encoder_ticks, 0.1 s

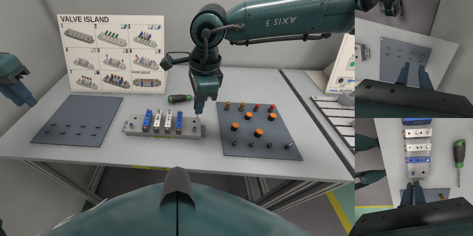R joints 114 24 -108 103 -70 78 -23, 420 -60 125, 0 -1 -100, 99 11 -1, 8. L joints 104 76 -91 102 -84 102 -158, 415 410 155, 0 0 -100, 7 100 0, 24. Torso joints 358. Base. Head 0 48. Camera 108 0 428, 67 0 -74, 0 -100 0
3345,2317,815,3218,1254,2937,1785,8,3234,2909,1013,3205,1094,3204,256,24,358,0,0,2048,2048,2595

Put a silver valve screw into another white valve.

3318,2211,836,3115,1260,2945,1766,0,3234,2909,1013,3205,1095,3204,256,24,358,0,0,2048,2048,2594
